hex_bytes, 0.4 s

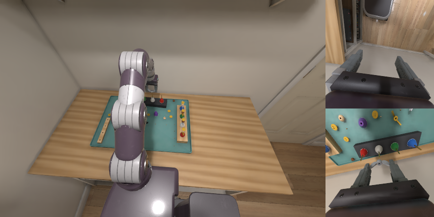R -75 627 654, 3 98 20, -99 0 15, 53. L -468 515 -132, 0 100 0, -7 0 -100, 94. Base. Head -86 52. Camera 1590, 0 79 61, 100 0 0

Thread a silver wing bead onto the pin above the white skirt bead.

7F180F8D980080080076B800800800800800800000800800800800800
